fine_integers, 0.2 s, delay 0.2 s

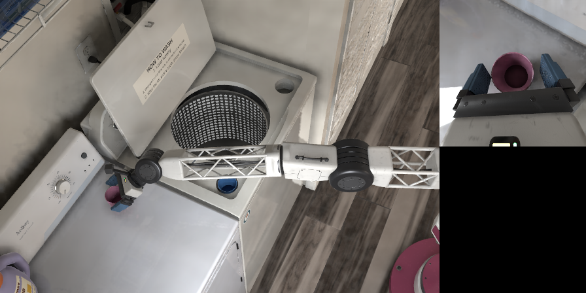R 473 1307 55, 0 82 -58, 100 0 0, 94. Camera -420 1085 1497, 55 -10 -83, -29 -95 -8
47315,130676,5467,-16428,-16497,-8498,9375

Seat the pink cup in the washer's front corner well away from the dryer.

47233,131024,5019,-16451,-16461,-8582,6275
